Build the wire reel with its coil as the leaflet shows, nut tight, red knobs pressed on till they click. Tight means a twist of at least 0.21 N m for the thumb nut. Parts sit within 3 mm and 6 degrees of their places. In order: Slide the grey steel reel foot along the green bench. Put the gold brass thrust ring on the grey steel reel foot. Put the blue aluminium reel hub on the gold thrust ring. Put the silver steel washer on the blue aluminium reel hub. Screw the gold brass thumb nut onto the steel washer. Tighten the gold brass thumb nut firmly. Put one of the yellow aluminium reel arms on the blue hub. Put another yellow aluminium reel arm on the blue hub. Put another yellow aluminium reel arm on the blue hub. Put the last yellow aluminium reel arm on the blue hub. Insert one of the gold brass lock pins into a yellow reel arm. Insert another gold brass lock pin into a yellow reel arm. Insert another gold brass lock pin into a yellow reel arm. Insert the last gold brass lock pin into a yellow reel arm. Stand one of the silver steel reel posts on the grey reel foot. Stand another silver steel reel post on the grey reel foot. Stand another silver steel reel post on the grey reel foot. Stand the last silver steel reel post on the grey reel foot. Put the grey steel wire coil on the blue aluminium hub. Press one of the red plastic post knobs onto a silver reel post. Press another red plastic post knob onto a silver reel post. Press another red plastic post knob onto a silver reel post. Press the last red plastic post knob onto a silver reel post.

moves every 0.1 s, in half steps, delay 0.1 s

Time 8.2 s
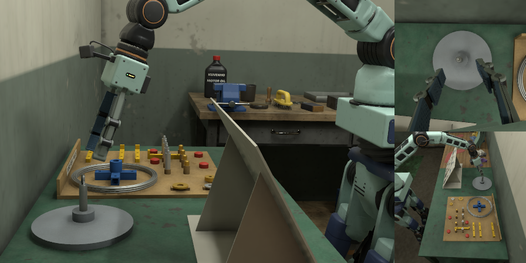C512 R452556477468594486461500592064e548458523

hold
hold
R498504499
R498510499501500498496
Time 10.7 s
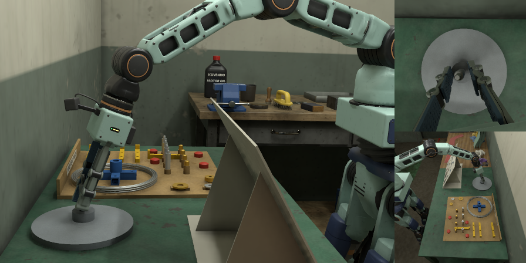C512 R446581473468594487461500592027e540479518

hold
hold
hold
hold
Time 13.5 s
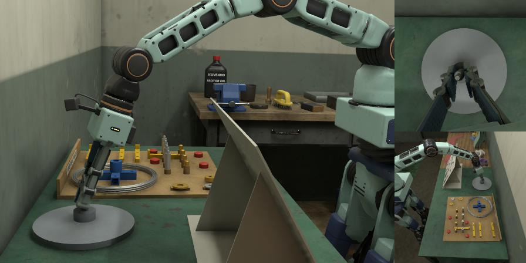C512 R446581474469594487461500592015e541478518

R504468508
R506468508
hold
R506468508
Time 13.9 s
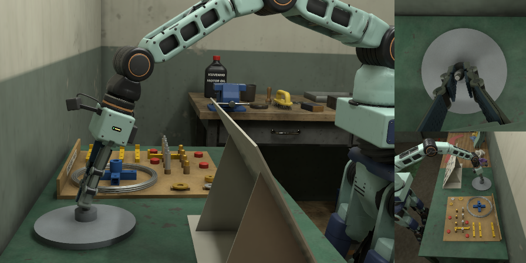C512 R447581474468594487461500592015e541477519

hold
hold
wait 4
R502468505
R506468508
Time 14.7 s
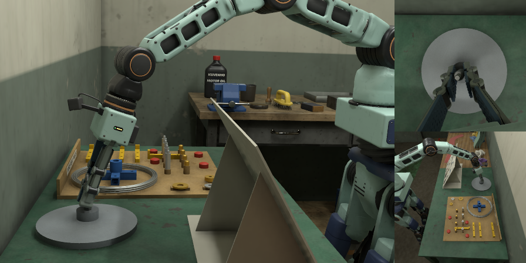C512 R447581475469594487461500592015e541476519

R509468511
R512468515
R515468518
R517468523
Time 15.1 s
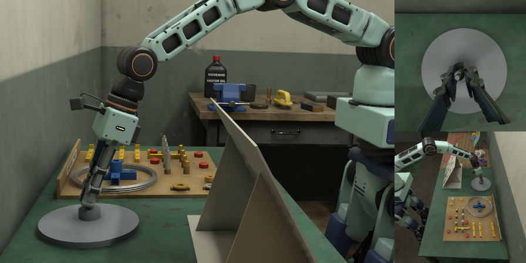C512 R448581476468594487461500592015e542474520

R519468524
R517470525
R517470525
R517470525
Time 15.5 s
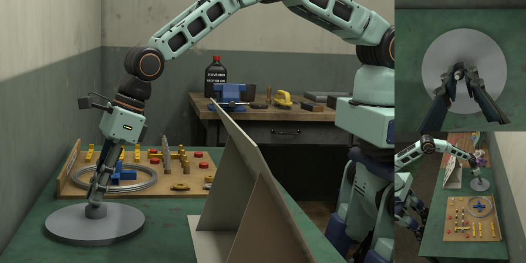C512 R451581478468594486461500592015e543470521

R518470527
R518470527503502499500
R516470527
R517470525
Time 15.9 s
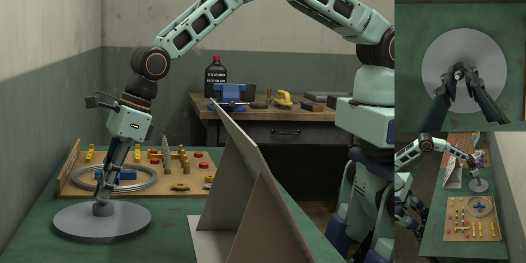C512 R454581482468594486461500592015e544466523

R519470525
R519470525
R517470525
R517470525
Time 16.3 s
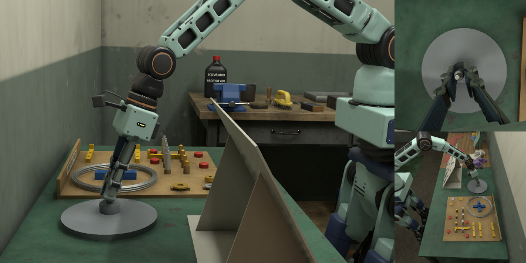C512 R457581485469594487461500592015e545463525

R519470525
R518470527
R515472524
R512472519
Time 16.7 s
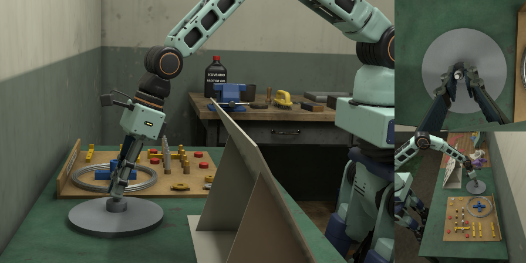C512 R461581488469594486461500592015e546459526

R511472518
R509472516
R506476513
R505480510
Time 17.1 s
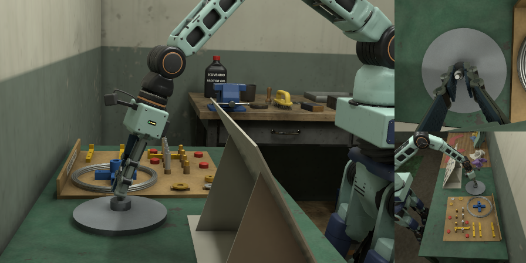C512 R462581490469594487462500592015e547458527

R504484508
R502490507
R502494507
R504498508
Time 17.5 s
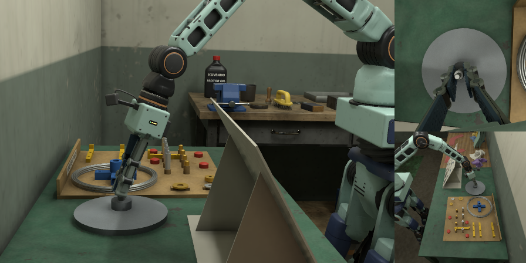C512 R462581490468594487462500592015e546458527

R504500508
R501504509
hold
hold
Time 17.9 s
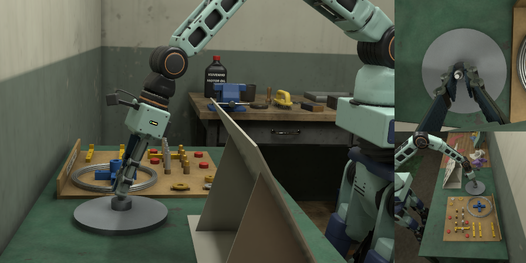C512 R462581490468594486462500592015e546458527

hold
hold
hold
R500500500500500500500
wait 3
R499500502500500500530
hold
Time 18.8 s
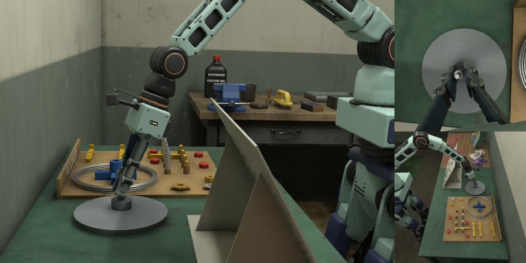C512 R462581490468594486462500592015e546458527

hold
hold
hold
hold
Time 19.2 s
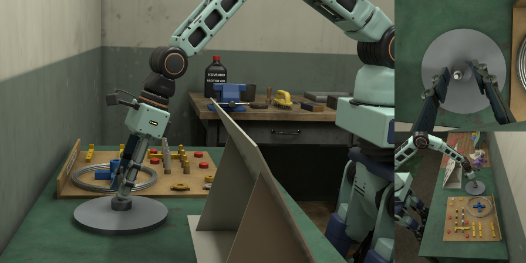C512 R462581490468594486462500592045e546458527

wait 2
R503494503501500498500
R504488508503502497506
R504478508503502497500
R503468503501500496504
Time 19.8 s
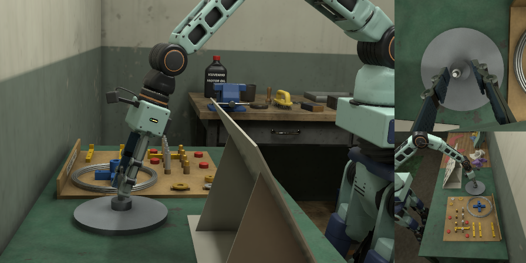C512 R463579491469594488462499593050e547458527

R504460501502502494500
R505454504503502492503
R507450504503502491500
R507450511503504491506
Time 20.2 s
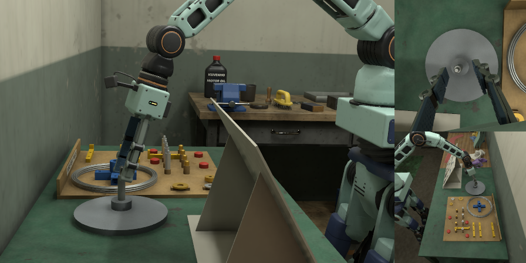C512 R464570492473596489463500593053e549454528

R511458518505506491500
R516468529506506489500
R519478536504508489500
R522488546502510488504
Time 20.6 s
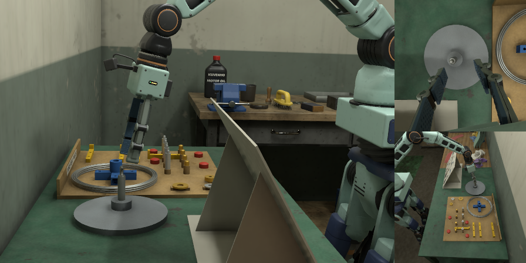C512 R467561497480598494467499594057e552450530

R523496550502510488500
R524498553505510487500
R525500555505510487500
R526500553504510489504
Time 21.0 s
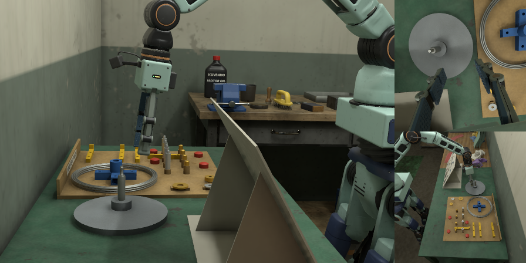C512 R471561506487599497474500596061e553447534

R527504550503510491500
R531510546503508491500
R533518541503506492500
R533524539502506494500
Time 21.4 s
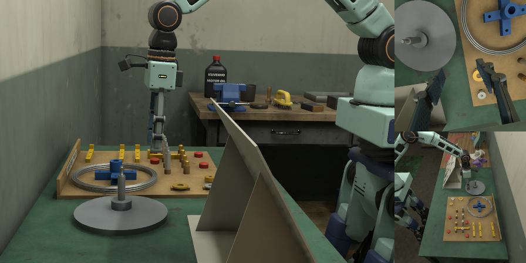C512 R478562518495600500481499598065e554445537

R536528536500506494500
R537528534499504496500
R536528531501504496500
R535526529
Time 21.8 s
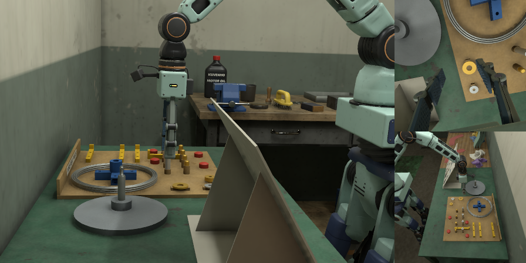C512 R485567525498600500484500599065e554443541

R530522523501502498500
R523518520501504498500
R516514516
R513510511
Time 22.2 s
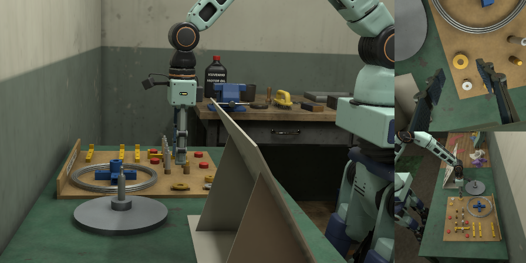C512 R492573531499600501487499599065e555442542

R507504504501500498500
hold
R500502500
hold
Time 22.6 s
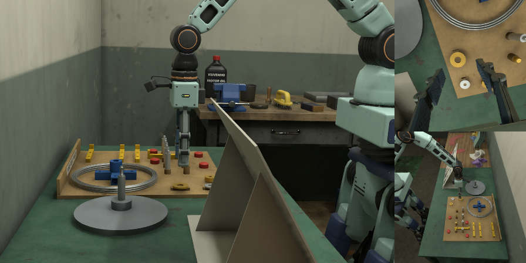C512 R493574532500600501487499599065e555442543

hold
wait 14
R500504500500500500503
R500510500500500500496
R499516497
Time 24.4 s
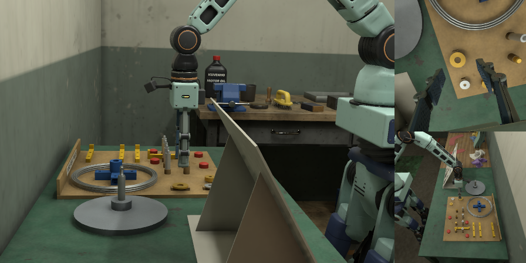C512 R493574532500600501487499599067e555442543

R499520497500500500491
R501526498
R501530498
R501532498497500501500
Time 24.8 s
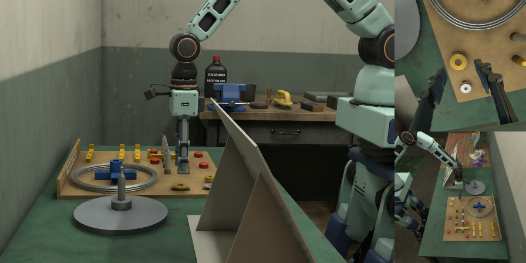C512 R493578532501600501487499599058e553445542

R501532498497500501495
R499528497
R499524496
R499518497
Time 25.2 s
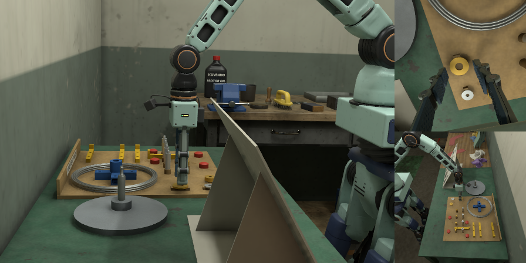C512 R493586531500600500487500599053e550449542

R500512500
R500506500
hold
hold
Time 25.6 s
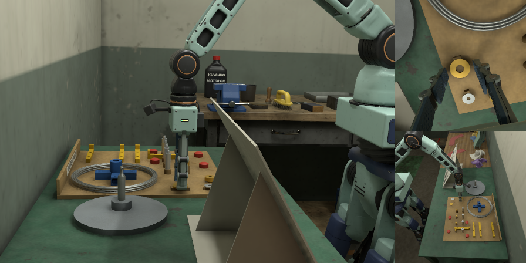C512 R493588531500600500487500599053e548450542

hold
R502502501500500500495
R503504499500500500480
hold
R500502500
hold
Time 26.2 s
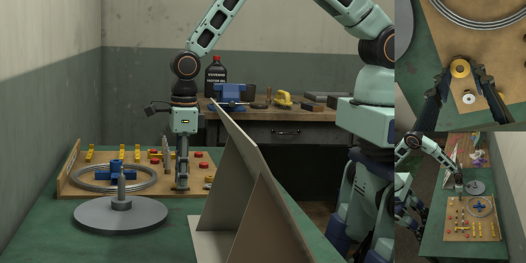C512 R493589531500600500487500599039e548451542

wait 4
R500502500
R500500500
R500498500
R500496500500500500512
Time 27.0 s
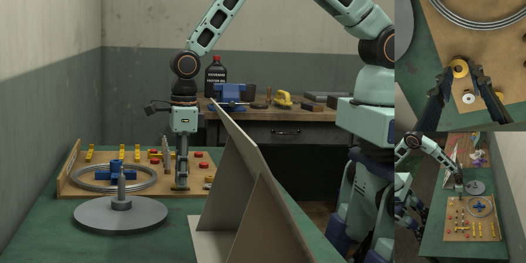C512 R493588531500600500487500599033e548450542

R501496498
R499498496500500500519
R499500496
R501502498
